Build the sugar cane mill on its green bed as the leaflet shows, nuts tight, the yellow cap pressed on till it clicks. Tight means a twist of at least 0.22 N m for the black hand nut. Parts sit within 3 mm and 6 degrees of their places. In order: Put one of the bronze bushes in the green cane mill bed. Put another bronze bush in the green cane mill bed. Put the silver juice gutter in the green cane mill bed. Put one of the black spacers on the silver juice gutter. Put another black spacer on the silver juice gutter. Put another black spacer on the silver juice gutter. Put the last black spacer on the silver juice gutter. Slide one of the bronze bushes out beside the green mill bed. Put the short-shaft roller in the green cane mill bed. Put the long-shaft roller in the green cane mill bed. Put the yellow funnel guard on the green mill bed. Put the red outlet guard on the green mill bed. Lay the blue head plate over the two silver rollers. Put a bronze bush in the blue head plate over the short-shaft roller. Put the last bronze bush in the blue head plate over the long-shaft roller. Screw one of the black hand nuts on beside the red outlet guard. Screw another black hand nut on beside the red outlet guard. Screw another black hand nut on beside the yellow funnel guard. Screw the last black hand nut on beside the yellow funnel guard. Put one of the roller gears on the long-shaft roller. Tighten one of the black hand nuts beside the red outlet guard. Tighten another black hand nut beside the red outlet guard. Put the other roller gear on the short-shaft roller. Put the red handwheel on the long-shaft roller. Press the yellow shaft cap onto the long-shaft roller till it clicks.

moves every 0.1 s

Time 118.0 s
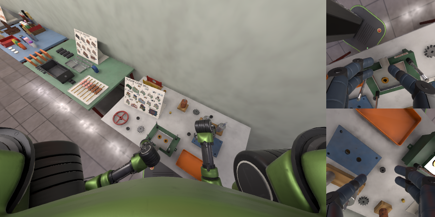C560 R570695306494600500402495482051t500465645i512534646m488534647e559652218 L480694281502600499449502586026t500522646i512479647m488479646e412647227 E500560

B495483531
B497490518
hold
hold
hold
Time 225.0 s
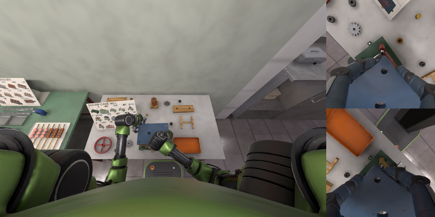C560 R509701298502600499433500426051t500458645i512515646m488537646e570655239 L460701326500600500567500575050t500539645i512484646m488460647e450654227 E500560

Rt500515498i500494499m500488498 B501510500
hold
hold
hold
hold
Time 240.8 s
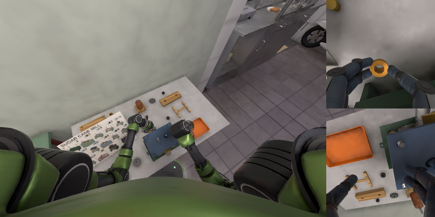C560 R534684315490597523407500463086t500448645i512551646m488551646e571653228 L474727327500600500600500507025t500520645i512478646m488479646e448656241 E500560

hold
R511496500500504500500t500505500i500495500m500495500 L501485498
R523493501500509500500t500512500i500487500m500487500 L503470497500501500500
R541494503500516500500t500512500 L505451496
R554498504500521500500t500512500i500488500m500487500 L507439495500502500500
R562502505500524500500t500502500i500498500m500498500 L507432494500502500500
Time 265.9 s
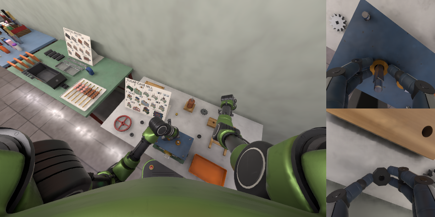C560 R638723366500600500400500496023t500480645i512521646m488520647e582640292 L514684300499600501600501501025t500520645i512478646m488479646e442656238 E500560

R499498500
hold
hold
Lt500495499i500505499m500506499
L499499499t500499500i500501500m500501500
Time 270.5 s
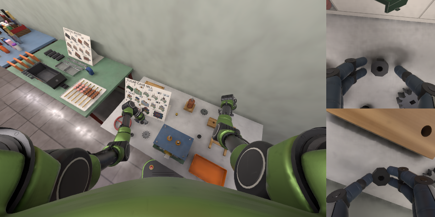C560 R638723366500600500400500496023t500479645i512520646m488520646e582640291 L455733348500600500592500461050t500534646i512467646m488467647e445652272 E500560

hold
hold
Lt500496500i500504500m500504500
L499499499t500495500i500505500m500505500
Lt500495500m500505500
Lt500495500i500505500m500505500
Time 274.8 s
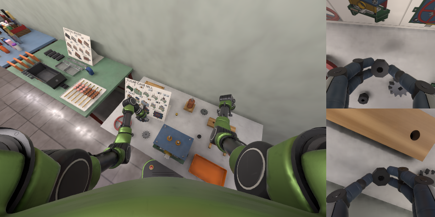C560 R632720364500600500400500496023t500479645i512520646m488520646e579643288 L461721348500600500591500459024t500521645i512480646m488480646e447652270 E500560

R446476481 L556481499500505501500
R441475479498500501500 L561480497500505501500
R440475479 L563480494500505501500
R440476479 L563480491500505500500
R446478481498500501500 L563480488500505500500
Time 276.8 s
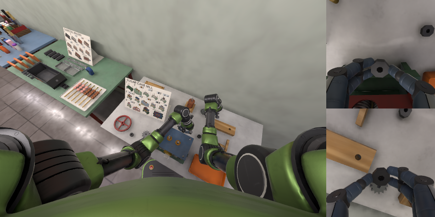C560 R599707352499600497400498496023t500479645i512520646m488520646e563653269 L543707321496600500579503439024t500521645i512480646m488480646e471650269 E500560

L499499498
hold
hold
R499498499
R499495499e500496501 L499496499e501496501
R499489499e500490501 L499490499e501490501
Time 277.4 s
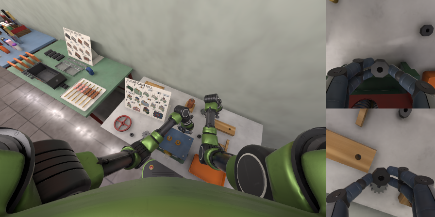C560 R599707352499600497400498496023t500479645i512520646m488520646e563653269 L543707320496600500579503439024t500521645i512480646m488480646e471650269 E500560

R499481499e500482501 L499481500e501481501
R499473499e500476501 L499473499e501475501
R499466499e500472501 L499466499e501472501
R499465499e500471501 L499466499e501471501
R499467499e500471501 L499468499e501471501
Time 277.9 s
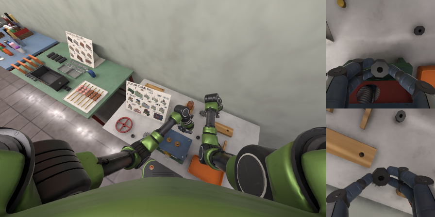C560 R599705352499600497400499496023t500479645i512520646m488520646e563654269 L543706320496600500579503439024t500521645i512480646m488480646e471651269 E500560

R499469499e500471501 L499469499e501471501
R499470499e500471501 L499470499e501471501
R499471499e500471501 L499471499e501471501
R499471499e500471501 L499471499e501471501
R499471499e500471501 L499471499e501471501
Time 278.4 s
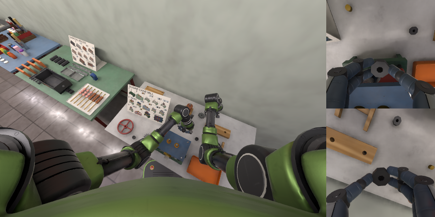C560 R599705352499600497400498496023t500479645i512520646m488520646e563654269 L543706320496600500579503439024t500521645i512480646m488480646e471651269 E500560

R499470499e500471501 L499471499e501471501
R499471499e500471501 L499471499e501471501
R499473499e500471501 L499473499e501471501
R499478499e500472501 L499478499e501471501
R499485499e500480501 L499486499e501479501
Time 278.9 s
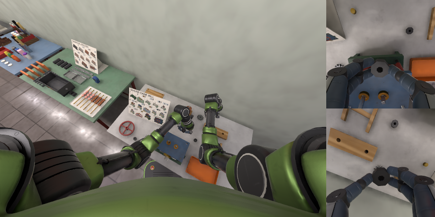C560 R599706352499600497400498496023t500479645i512520646m488520646e563654269 L543707320496600500579503439024t500521645i512480646m488480646e471651269 E500560

hold
hold
L499498499
hold
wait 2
B499499501
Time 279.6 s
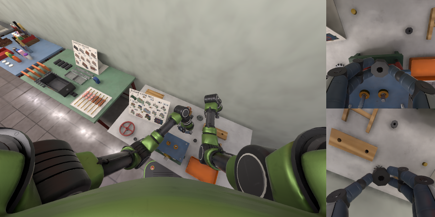C560 R599707352499600497400498496023t500479645i512520646m488520646e563653269 L543707320496600500579503439024t500521645i512480646m488480646e471650269 E500560

B490496502
B475491505
B461486508
B454483510
B455483509
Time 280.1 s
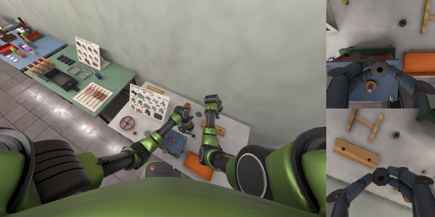C560 R599706351499600497400499496023t500479645i512520646m488520646e563653269 L543707319496600500579503439024t500521645i512480646m488480646e470650270 E500560

B464486507
B480492504
hold
hold
hold
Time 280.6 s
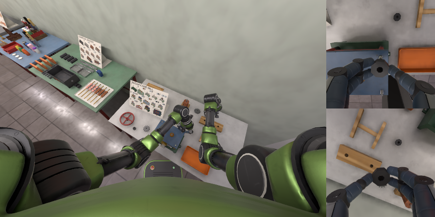C560 R598707354499600497400498496023t500479645i512520646m488520646e562653271 L542707322496600500579503439024t500521645i512480646m488480646e470650270 E500560

hold
hold
hold
hold
hold
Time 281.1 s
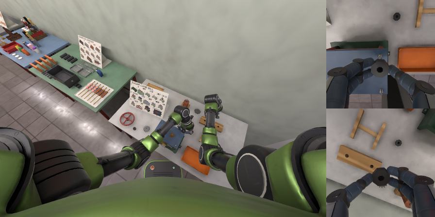C560 R599706353498600497400498496023t500479645i512520646m488520646e563653270 L543707321496600500579503439024t500521645i512480646m488480646e470650270 E500560

hold
hold
hold
hold
L499500496
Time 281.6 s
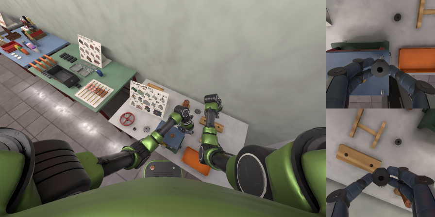C560 R599707352499600497400499496023t500479645i512520646m488520646e563653268 L543707320496600500579503439024t500521645i512480646m488480646e471650268 E500560

L499508496
L499516496500500499500
L498519496
L498517497i500511496m500509497
L498512498501500499500
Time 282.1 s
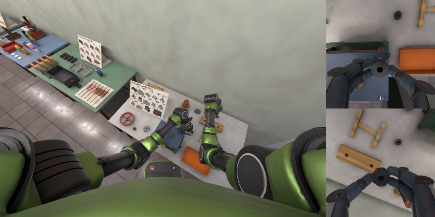C560 R599707352499600497400498496023t500479645i512520646m488520646e563653269 L543713320497600500579502439024t500521645i512480646m488480646e470650268 E500560

L499509498
L499508498
R499499499 L499509498500501500500
L499507499500507500500
L499505499500515500500
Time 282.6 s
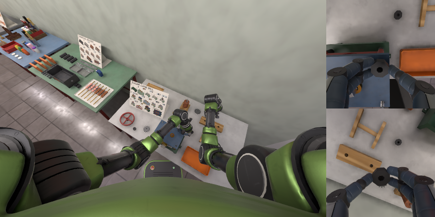C560 R599707353499600497400498496023t500479645i512520646m488520646e563653269 L543717320497600501577503437024t500521645i512480646m488480646e471650268 E500560

L499501498500526500500
L499500497500534500500
L499500498500535500500
L499500498499531500500
L499500498499521500500
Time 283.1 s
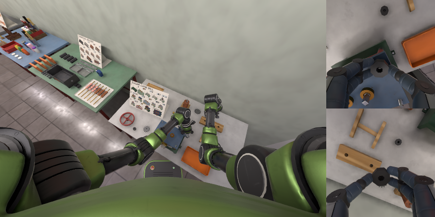C560 R599707353499600497400498496023t500479645i512520646m488520646e563653269 L543717319498600502545502411024t500520645i512480646m488480646e475647273 E500560

L499500498500512500500
L499500498500505500500
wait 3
L499499498t500495499i500506499m500505499
Lt500501500i500501500m500501500
Lt500502500i500499500m500499500
L498499500t500503500i500498500m500497500
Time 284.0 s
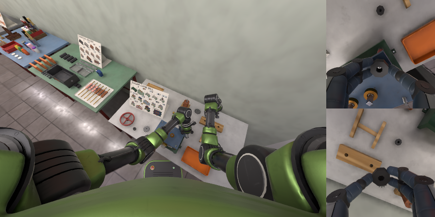C560 R599707352499600497400498496023t500479645i512520646m488520646e563653269 L543717319498600502538502408026t500522645i512478647m488478647e477646274 E500560

L495499507499500499500t500504500i500497500m500496500
L491499517499500498500t500508500i500492500m500492500
L489498524t500516500i500483500m500485500
L486497527t500524499i500477500m500478500
L480498522t500530498i500473500m500474500
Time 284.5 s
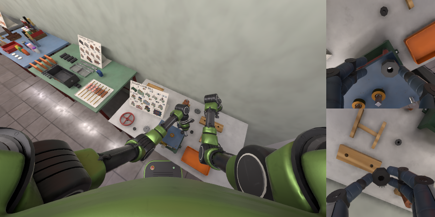C560 R599707353499600497400498496023t500479645i512520646m488520646e563653269 L540717325500600500538500407064t500544646i512463647m488464647e477645278 E500560

L475498517t500531496i500475500m500474500
L474499513t500524495m500482499
L478499512t500514497
L486499514500500500500t500495502
L494499518t500488504
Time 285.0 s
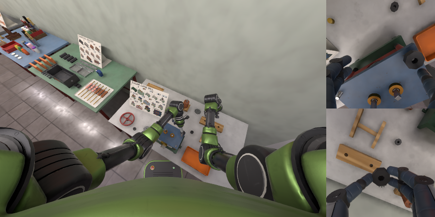C560 R599707352499600497400499496023t500479645i512520646m488520646e563653269 L532716331500600500538500408120t500575642i512439647m488438647e474645279 E500560

L505499519t500488504
L513499520t500491502
L522498516t500492502
L530498512t500492502
L536498505
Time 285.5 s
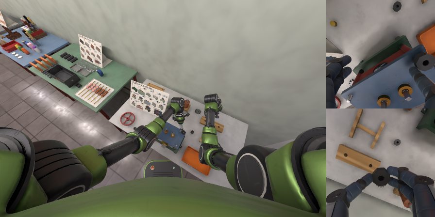C560 R600706353499600497400499496023t500479645i512520646m488520646e566653270 L535716338500600499534499406102t500557646i512438647m488438646e482639288 E500560

L534500494
L520501482t500507499
L507500475t500510498
L492499474t500507499
L482498478t500506499
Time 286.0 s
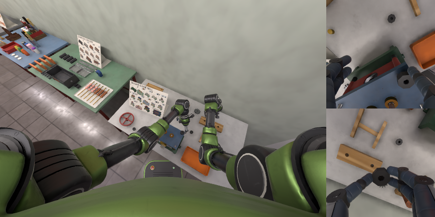C560 R598707352498600497400498496023t500479645i512520646m488520646e562653268 L540717333500600500538500407106t500562646i512438647m488438646e479641284 E500560

L476499485t500504499
L474500493
L476501502t500498500
L480500509
L487500515t500497501
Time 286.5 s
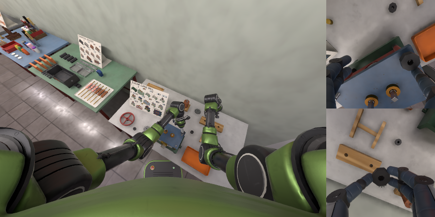C560 R599707353499600497400498496023t500479645i512520646m488520646e563653269 L533717330500600500538500408111t500566645i512438647m488438646e474645279 E500560

L494499518t500497501
L504499519t500496501
L513498519
L522499516t500495501
L531498512t500494502
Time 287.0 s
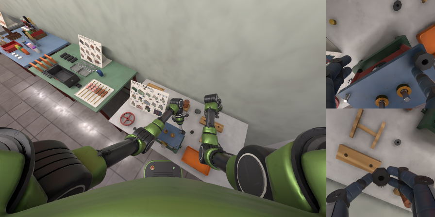C560 R599706353499600497400499496023t500479645i512520646m488520646e565653270 L533717336499600498535499406112t500567644i512438647m488438646e479641286 E500560

L536497507t500492502
L539497501t500491502
L536497495
L506501501500500501500t500493502 B500500500
L504502505
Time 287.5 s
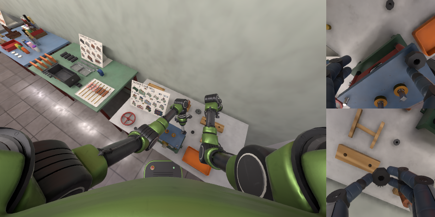C560 R601706353499600497400499496023t500479645i512520646m488520646e568653270 L538717334498600496527497404103t500558646i512438647m488438646e486638288 E500560

Lt500501500
Lt500501500
L504500500t500502500
hold
L501499500504491498500t500502500
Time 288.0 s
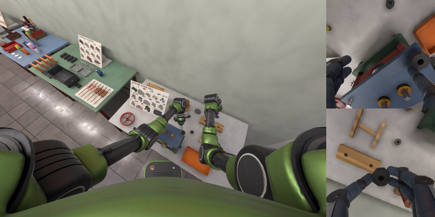C560 R599707353499600497400499496023t500479645i512520646m488520646e564653269 L534718335497600495525496403105t500560646i512438647m488438646e481638288 E500560

L496499499505487498500t500503500
L491498499506485497500
R501499499t500513496i500492498 L489498498506484497500t500502499
L491498498
L494499498503492499500
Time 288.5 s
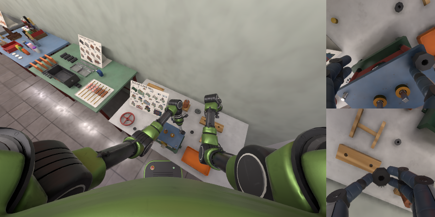C560 R599707353499600497400498496023t500479645i512520646m488520646e563653269 L530717335500600501540501409108t500563646i512438647m488438646e473645281 E500560

L499499492
L502500486
L507500481
L512500480t500501500
L518499483
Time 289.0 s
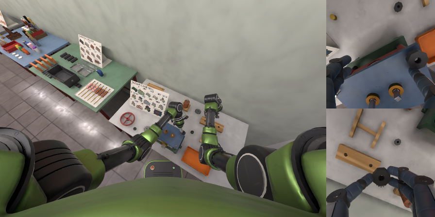C560 R599706352499600497400499496023t500479645i512520646m488520646e563653269 L532717330500600502543502410107t500562646i512438647m488438646e472647276 E500560

L521499487
L523499494
L522500498
L516499500
hold
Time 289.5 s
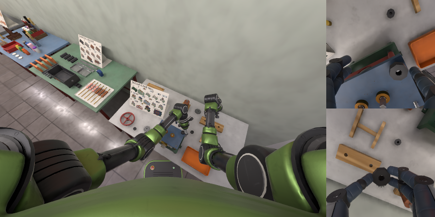C560 R599707353499600497400498496023t500479645i512520646m488520646e563653269 L540717328500600502543502410108t500564645i512438647m488438646e477645278 E500560

L502499499
L499499499500500499500
hold
hold
L494499504498503500500
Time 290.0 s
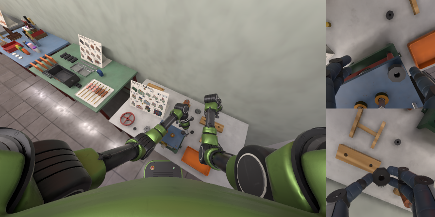C560 R599707353499600497400498496023t500479645i512520646m488520646e563653269 L541717328501600502543502410108t500564645i512438647m488438646e477645278 E500560

L488499508497506500500
L481498507
L476499504499504500500
L475500505t500498500
L477500509
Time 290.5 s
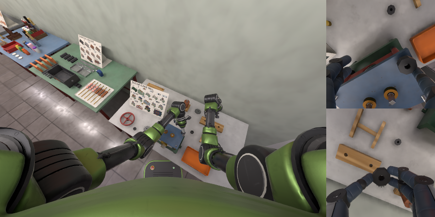C560 R598707353499600497400498496023t500479645i512520646m488520646e563653269 L535717330501600500538499408112t500567644i512438647m488438646e474645279 E500560

R498499499 L485499516t500494501
L494499520t500494502
L505499521
L514499519t500497501
L522499514
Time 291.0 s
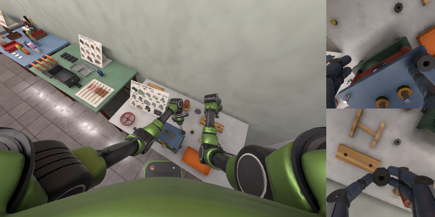C560 R599707353499600497400499496023t500479645i512520646m488520646e564653269 L533717337500600499537499407104t500559646i512438647m488438646e477642285 E500560

L527499506t500501500
L526499496t500504499
L522499488500499500500t500506499
L514499481t500509498
L504499476t500511498
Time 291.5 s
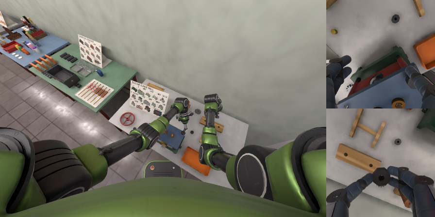C560 R598707352499600497400498496023t500479645i512520646m488520646e563653268 L541717337500600500538500407101t500556647i512438647m488438646e482637287 E500560

L492499475t500510498
L483500476t500509498
L475500482
L472500490
L474501500t500497500
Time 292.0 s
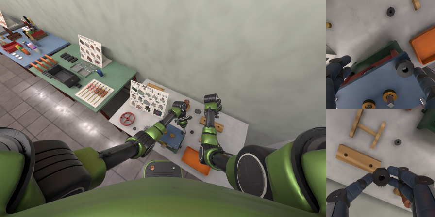C560 R598707353499600497400498496023t500479645i512520646m488520646e563653269 L536717330501600500538500408114t500569644i512438647m488438646e476644280 E500560

L479501508t500496500
L487500515t500495501
L495500519t500496501
L505499520
L513499519t500495502
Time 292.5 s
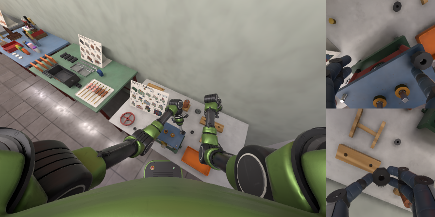C560 R599707353499600497400499496023t500479645i512520646m488520646e563653269 L531718334500600499537499407111t500567644i512438647m488438646e476643283 E500560

L522498514
L530498510t500496501
L530499499
L525499489t500505499
L515499480t500507499
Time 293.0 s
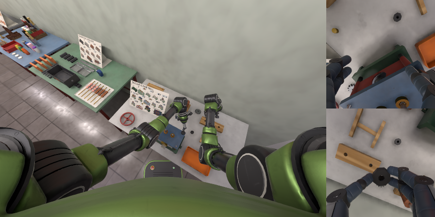C560 R598707352499600497400498496023t500479645i512520646m488520646e563653268 L540717338500600499537499407101t500556647i512438647m488438646e482637288 E500560

L504499475t500509498
L492499475t500506498
L483500478t500505498
L476500484
L472500492
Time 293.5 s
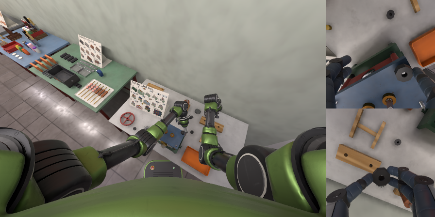C560 R598707353499600497400498496023t500479645i512520646m488520646e563653269 L539717331501600500538500408113t500568644i512438647m488438646e478643281 E500560

L474500501t500498501
L478500508t500496502
L486500515t500495502
L494500519t500495502
L505499520t500495502
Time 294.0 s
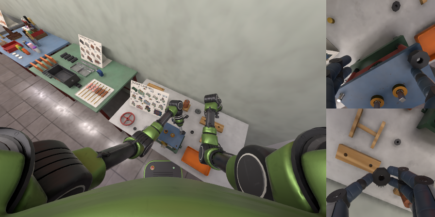C560 R599707353499600497400499496023t500479645i512520646m488520646e563653269 L532718334501600499538499407110t500565645i512438647m488438646e475644282 E500560

L514499518t500496501
L522498514
Rt500512496i500490497 L529498508
L527499497t500504499
L523499489t500506499
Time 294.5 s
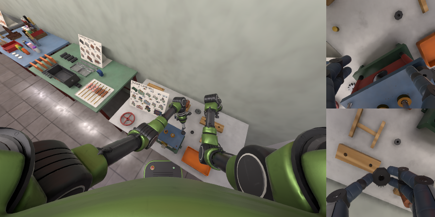C560 R599707352499600497400499496023t500479645i512520646m488520646e563653268 L539718339500600500537499407101t500557647i512438647m488438646e482637289 E500560

L514499480t500508498
L504499476t500509498
L492500475t500508498
L484500476t500508498
L484501478
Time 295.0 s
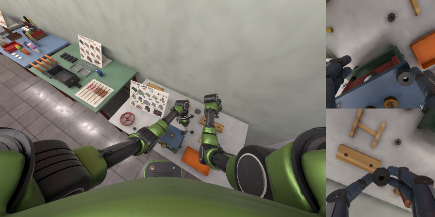C560 R598707352499600497400498496023t500479645i512520646m488520646e562653268 L540717332501600500539500408112t500567645i512438647m488438646e479641283 E500560

L489500483
L495500488t500498500
Lt500496501
Lt500496501
hold
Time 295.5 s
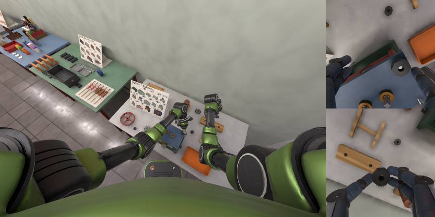C560 R599707353499600497400498496023t500479645i512520646m488520646e563653269 L539718328501600500538499408110t500565645i512438647m488438646e477644279 E500560

hold
hold
L498499503
L497499506
L491499506501500501500
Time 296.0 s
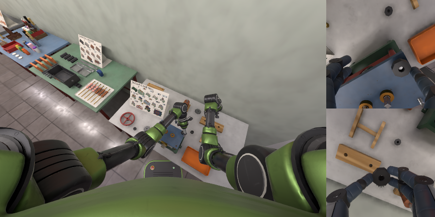C560 R599707353499600497400498496023t500479645i512520646m488520646e563653269 L539718328501600500538499407109t500564645i512438647m488438646e477644280 E500560

L483500503
L478500505
L478500509500500500500t500496501
L485499516
L494499520t500496501
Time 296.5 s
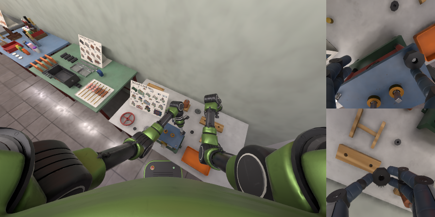C560 R598707353499600497400498496023t500479645i512520646m488520646e563653269 L532718332500600500538500407110t500565645i512438647m488438646e474645280 E500560

L505499520t500496501
L514499519
L523499514
L528498507
L527499497t500505499
